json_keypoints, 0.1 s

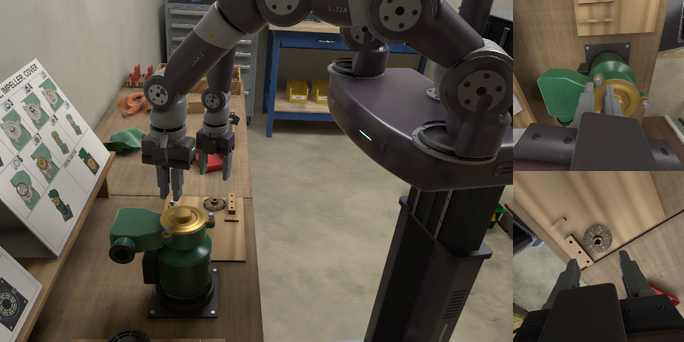R 371 -317 113, 0 0 -100, 83 -56 0, 60. L 504 -41 237, 0 0 -100, -92 40 0, 16. Base. Camera 531 716 732, -23 -83 -50, -97 23 6
{"right": {"points": [370.5, -317.9, 233.4, 337.7, -295.2, 113.4, 404.1, -339.7, 113.5]}, "left": {"points": [503.7, -40.2, 357.4, 487.0, -33.5, 237.4, 520.1, -47.9, 237.4]}, "base": [0.0, 0.0, 0.000]}

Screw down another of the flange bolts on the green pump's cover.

{"right": {"points": [370.7, -317.7, 233.4, 337.9, -295.1, 113.4, 404.3, -339.6, 113.5]}, "left": {"points": [506.4, -29.2, 359.4, 487.4, -30.4, 239.5, 523.4, -28.1, 239.2]}, "base": [0.0, -0.1, 0.000]}
